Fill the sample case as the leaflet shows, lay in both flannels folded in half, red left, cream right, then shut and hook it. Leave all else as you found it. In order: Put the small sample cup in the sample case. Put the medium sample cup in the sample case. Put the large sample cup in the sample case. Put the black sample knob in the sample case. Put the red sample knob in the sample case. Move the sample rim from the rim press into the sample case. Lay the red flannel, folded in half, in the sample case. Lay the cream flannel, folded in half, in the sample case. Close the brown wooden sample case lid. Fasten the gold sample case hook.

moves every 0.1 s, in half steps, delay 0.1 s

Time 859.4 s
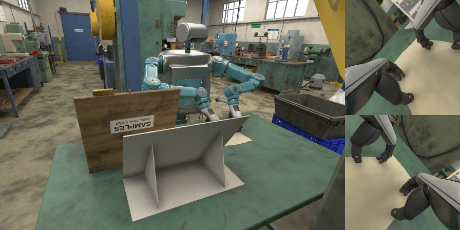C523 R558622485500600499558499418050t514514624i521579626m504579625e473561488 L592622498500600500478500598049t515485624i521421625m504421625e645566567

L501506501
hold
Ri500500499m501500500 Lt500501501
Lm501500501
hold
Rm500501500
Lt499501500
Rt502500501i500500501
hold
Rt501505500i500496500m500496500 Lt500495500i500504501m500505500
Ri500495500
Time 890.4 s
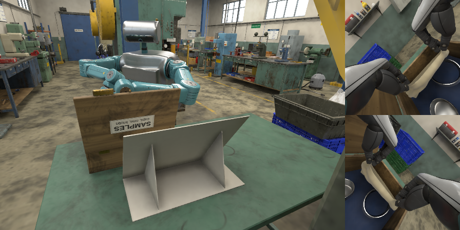C523 R417594447500600500421500438000t515538625i523549625m504547625e384542514 L431594414500600500596500527000t514460625i523452625m502451625e519555449

R519514509 L519514506
R519516509 L519516506
R517516508 L519516506
R515516508 L517514508
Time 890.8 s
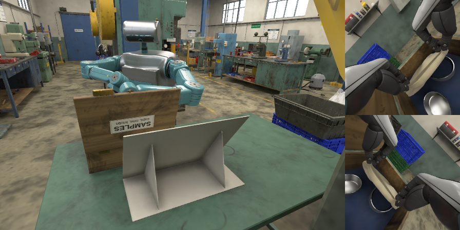C523 R422598449501600500421500438000t515538625i523549625m504547625e387544513 L436598416500600500596500527000t514460625i523452625m502451625e524557450

R516516509 L517514508
R517514508 L519516509
R519514509 L520514508
R519514509 L520514508
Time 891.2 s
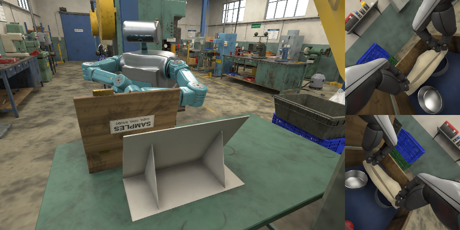C523 R425601450501600500421500438000t515538625i523549625m504547625e388546513 L439601417500600500596500527000t514460625i523452625m502451625e527558451

R519514509e513518498 L519514509
R519514506e511522499 L519514509
R519514506 L517514508e517496505
R520514508 L517514508
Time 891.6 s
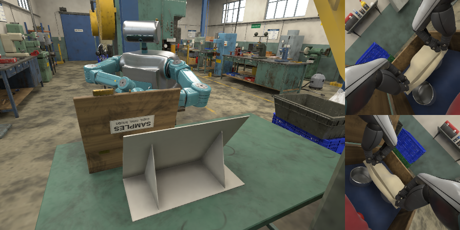C523 R429603452501600500421500438000t515538625i523549625m504547625e391549512 L443604419500600500596500527000t514460625i523452625m502451625e532559453

R519512509 L519510509
R519512509 L520510510
R519508509 L519506509
R519506506 L517506508
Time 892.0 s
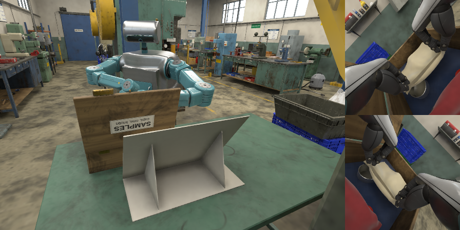C523 R433606454500600500421500438000t515538625i523549625m504547625e393551512 L447606421500600500596500527000t514460625i523452625m502451625e536558454

R514504505 L513504506
R510502504 L510504507
R506500503 L506502503
hold
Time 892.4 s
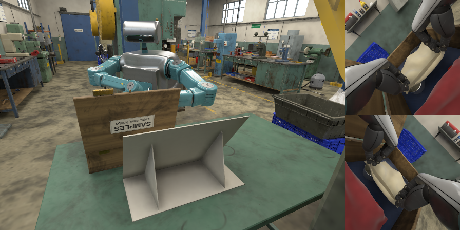C523 R437607455500600500421500438000t515538625i523549625m504547625e396552512 L451607423500600500596500527000t514460625i523452625m502451625e540558455

hold
hold
Rt502523491i496486494m500497498 Lt504478491i496512494m502506497
Rt501507496i498501499m500509500 Lt502495497i498498500m502494500
Rt500488499i498519501m500520501 Lt502514500i500481501m501483500
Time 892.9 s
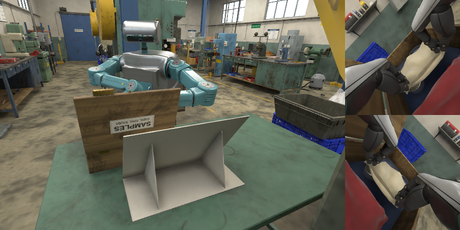C523 R437607455501600500421500438000t515538625i526548625m504547625e396552512 L451607422500600500596500527000t512460624i520451625m502450626e540558455

Rt500481499i497525501m500525501 Lt504521500i502478501m500479499
Rt501478500i497525499m500520500 Lt503524500i501477499m501481499
Rt500488501i498514499 Lt501513500i500487499m501488500
Ri499505499m500504500 Li500495499m501495500
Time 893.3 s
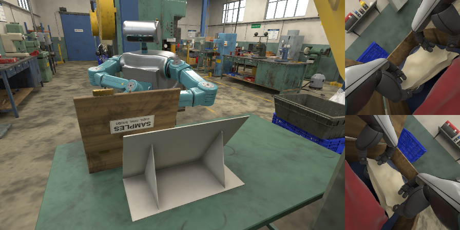C523 R437607455501600500421500438039t515519624i521574626m504573625e396552512 L451607422500600500596500527039t515481624i521426625m504427625e540558455

Li500499500
Lt500499500
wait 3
R500484500 L499484501500498500500
R500466500 L499466501
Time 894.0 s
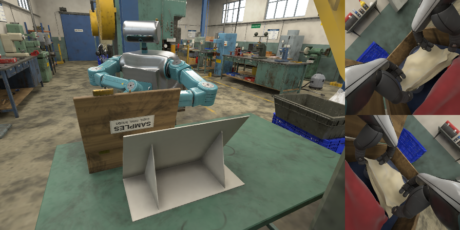C523 R437606455500600500421500438040t515519625i521574625m504574625e396552512 L451606423500600500596500527040t516481624i521425625m504425625e540558455

R499452501500500503500 L499452501
R497446503500498503500 L500446503500498497500
R495444506500494500500 L500444506500494497500
R488446510500492500500e476456503 L499446507500490500500
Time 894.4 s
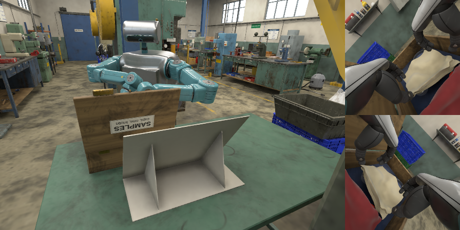C523 R436595456500600500423500437040t515519625i521574625m504574625e394546511 L451595423501600500596500529040t516481624i521425625m504425625e539554455

R486454512500492500500e473448505 L499452507500490500500
R486460512500492500500e476458505 L498460509500492500500
R485468511501494501500e478470507 L498468509500494500500
R485476508501496501500e485474505 L496476507500494500500
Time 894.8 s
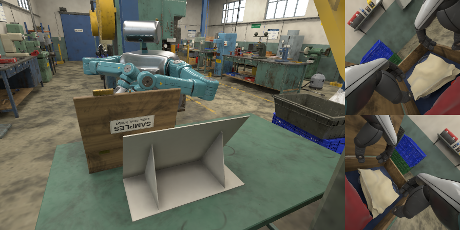C523 R434587458500600499426499433040t515519625i521574625m504574625e390539512 L450587425500600500594500535040t516481624i521425625m504425625e539552454

R493486505 L499486504
hold
hold
hold
R492498506500496500500 L499488501503492506500
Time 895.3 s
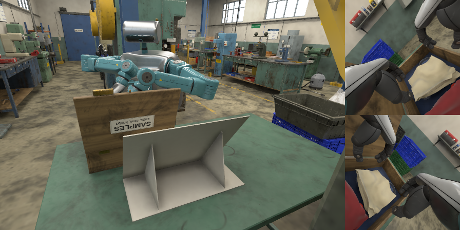C523 R432584459499600500427499432040t515519625i521574625m504574625e388535513 L450584426500600499593500537040t516481624i521425625m504425625e539551454

R482494514500494500500 L502474504505484510500
R475492518501492499500 L503462506505478513500
R471494520501492499500 L502458504506476514500
R470494521500490500500e460480517 L502456504508474515500
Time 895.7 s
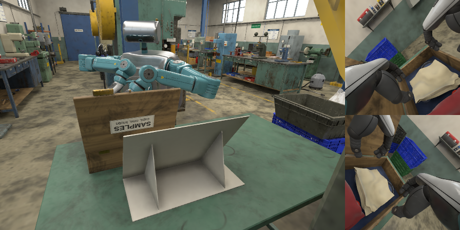C523 R429583461499600500430500429040t515519625i521574625m504574625e383535515 L450580426494600502589504546040t516481624i521425625m504425625e541550455

R470492521500490500500e459468522 L504456504508474515500
R468492523500492500500e457474523 L506456503506472517500
R467496521500492500500 L506460503506472517500
R467498519500490500500 L504460501508474515500
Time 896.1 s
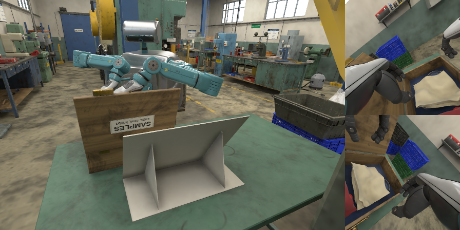C523 R423582466500600500435499424040t515519625i521574625m504574625e374530519 L450570428482598505577511563040t516481624i521425625m504425625e545547456

R468498520500490500500 L504458501508474515500
R470498521501490499500 L504460501506474517500e515484508
R471498520503490500500 L506460500506474517500
R470500518501492501500 L506462497508472515500
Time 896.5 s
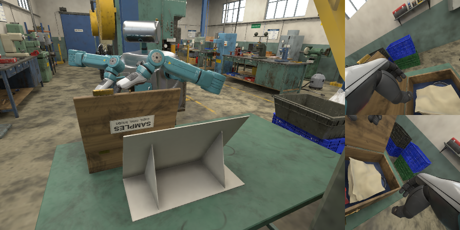C523 R415581471500600500441500419040t515519625i521574625m504574625e363530525 L451560428468595505559516579040t516481624i521425625m504425625e548544458

R468500520500492500500 L505464494508472515500
R467500521500490500500 L505462494508474515500
R468498520500490500500 L507462493508474515500
R468500517500490500500 L508464491506474517500
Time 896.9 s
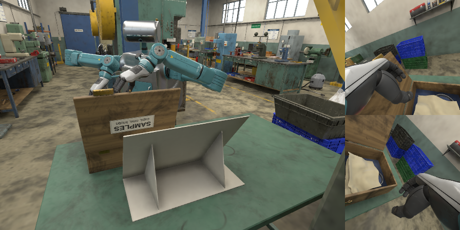C523 R409581475500600500446500416040t515519625i521574625m504574625e357530530 L451553427458591504543517589040t516481624i521425625m504425625e548543458

R468500517501490499500e466498534 L508462488506472517500
R467500519501492499500e468496535 L506462487508472515500
R468498520500492500500e466502537 L508466485508474515500
R468498520500490500500e470512535 L509466484506474517500
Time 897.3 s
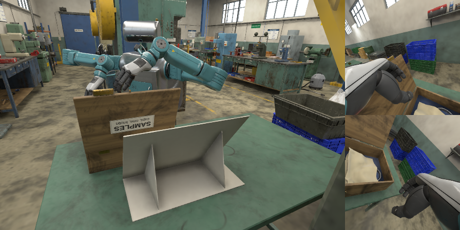C523 R402581479500600500452500412040t515519625i521574625m504574625e350530537 L452545424447585499522515596040t516481624i521425625m504425625e548542458

R468498520500490500500e468516538 L511468483506472517500
R464500521500492500500e471510541 L509470481506472514500
R463500520501492501500 L507470477506474514500
R463502520500490500500 L510466474508474515500
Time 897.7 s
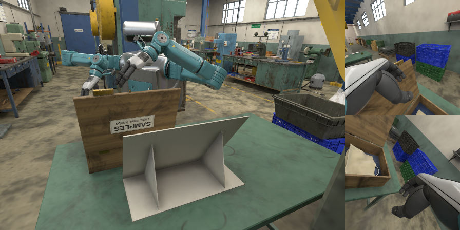C523 R395581483500600500458500409040t515519625i521574625m504574625e343533546 L454538420438578492501511599040t516481624i521425625m504425625e547540458

R461506522500490500500 L513468468508472515500t500501500
R461506522500490500500 L512470463506472517500
R461508522501490499500 L512474457506474517500i500499500m500499500
R464508521501492499500 L515482448506476514500
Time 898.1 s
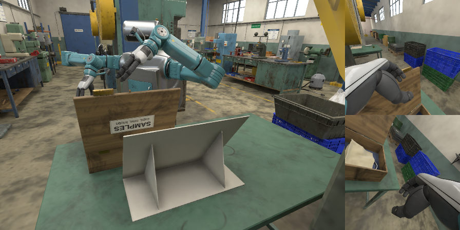C523 R387582488500600500465500406040t515519625i521574625m504574625e338535556 L456530413432571483480504598041t516481624i521425625m504425625e544538456

R464508521500492500500 L516492444505476513500t500501500
R471508520 L519500441505482510500m500499500
R478508515500496500500 L519504447502488507500i500499500
R485506511 L516506455502492504500
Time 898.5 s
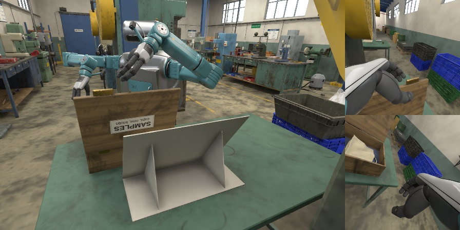C523 R380583492500600500470500405040t515519625i521574625m504574625e334537567 L459528401429566475464497593042t515482624i521424625m504424625e541538455

R488506508 L510506466500494503500
L503504481
L501502493500498500500
R500500500500498500500
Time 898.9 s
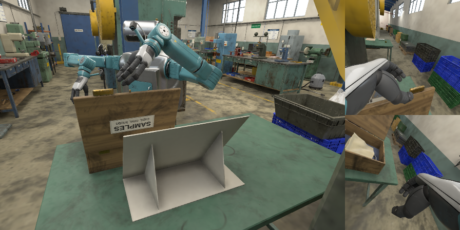C523 R377585494500600500471500404040t515519625i521574625m504574625e333538571 L461529394429564472461496592043t515482624i521424625m504424625e541539454

hold
hold
hold
L499500499 B499500501
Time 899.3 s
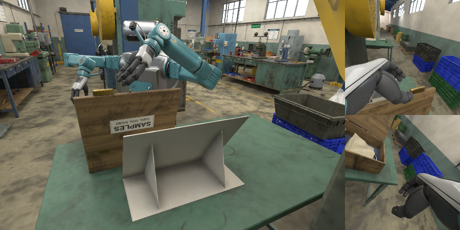C523 R377585494500600500472500404040t515519625i521574625m504574625e333538571 L461529393429564472460496592043t515482624i521424625m504424625e541539454

L498500496 B498499501
L498500493500502500500 B498497502
L495498490 B497495504
L492500488500502500500 B496494505
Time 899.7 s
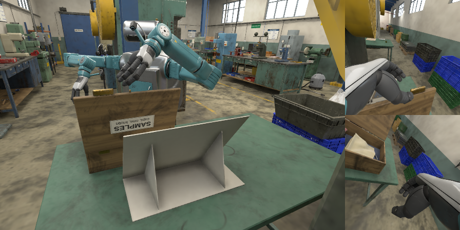C523 R377585495500600500473500404040t515519625i521574625m504574625e333538571 L461529393429564472460496592043t515482624i521424625m504424625e540539455

L491500486499502501500 B495493505
L491500483 B494492506
L489500479500504500500 B494491507
L489500479 B493490508
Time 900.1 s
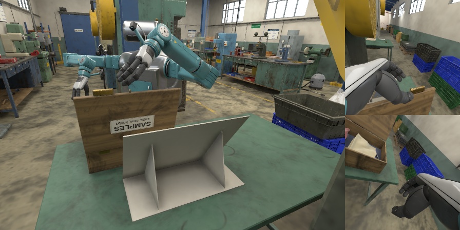C523 R377585497500600500474500403040t515519625i521574625m504574625e331538572 L461529394429564472460496592043t515482624i521424625m504424625e539539459

L489500476500504500500e488492495 B493490509
Re501494499 L489498474500504500500 B492489509
L487498472500504500500 B491488509
L485500472500504500500 B491487510
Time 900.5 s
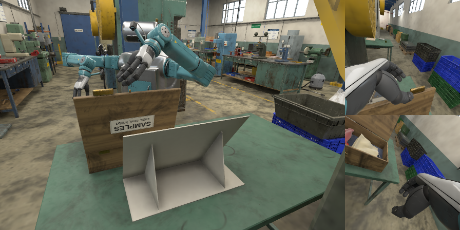C523 R377585500500600500477500403040t515519625i521574625m504574625e329538574 L461529393429564473461495592043t515482624i521424625m504424625e536538464

L486500474 B491487511
L484500470499504501500 B491487511
L486500468499504501500 B491487510
L486500471500504500500 B491487510
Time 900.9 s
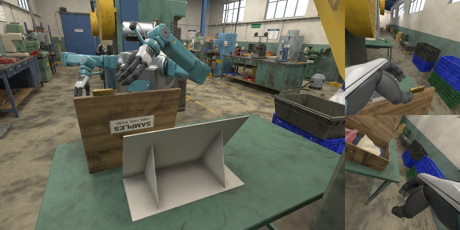C523 R376585504500600500481500402040t515519625i521574625m504574625e325537576 L461529394428564472460495592043t515482624i521424625m504424625e530537473

L485500472500504500500 B491487511
L486500471500504500500 B491487511
L489500471499504499500 B491487510
L487500472499504499500 B491488509
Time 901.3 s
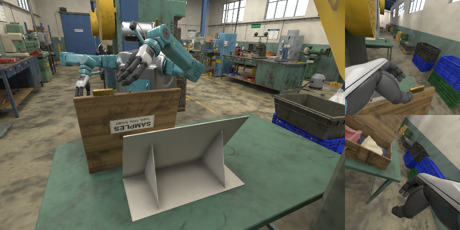C523 R376585507500600500484500401040t515519625i521574625m504574625e322537578 L461529394429564473461495592043t515482624i521424625m504424625e524536479

L486500474 B492488509
L489500476499502501500 B493489509
L489500476499504501500 B493490508
L489500479 B493491507
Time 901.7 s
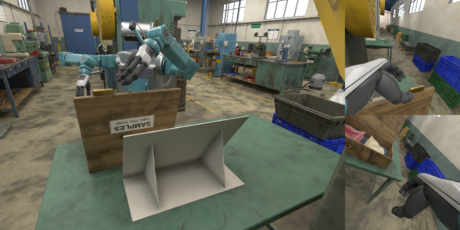C523 R375585510500600500486500401040t515519625i521574625m504574625e320537579 L460529394429564472460496592043t515482624i521424625m504424625e519535484

L492500482500502500500 B494492506
L492498485 B495493506
L494500486 B496494505
L497502489500502500500 B497496504
